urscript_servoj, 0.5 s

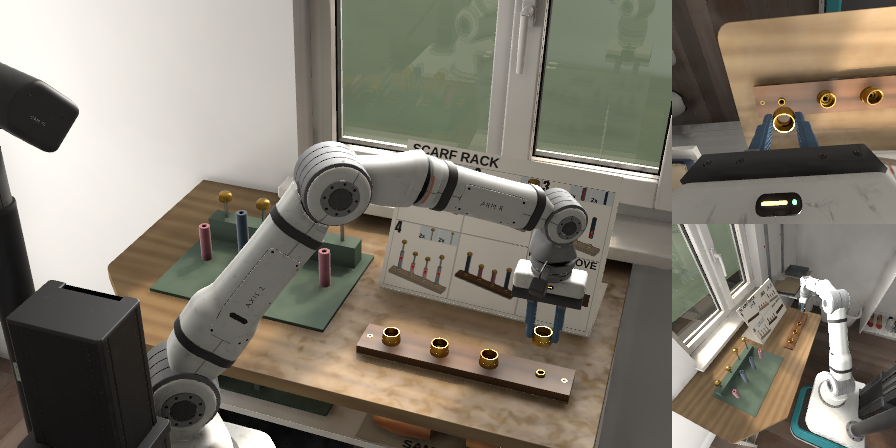R joints 56 32 80 0 68 -56, 393 -501 113, 0 0 -100, 1 100 0, 31. Torso joints 331. Base. Camera -860 -609 1038, 81 31 -51, 35 -94 -1
servoj([0.9849, 0.5602, 1.3959, 0.0045, 1.1865, -0.9755])
rq_move(182)
set_torso([0.331])
set_base([0.000, 0.000, 0.0000])

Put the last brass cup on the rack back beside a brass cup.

servoj([0.9897, 0.5702, 1.3792, 0.0024, 1.1903, -0.9796])
rq_move(255)
set_base([0.000, 0.000, -0.0002])
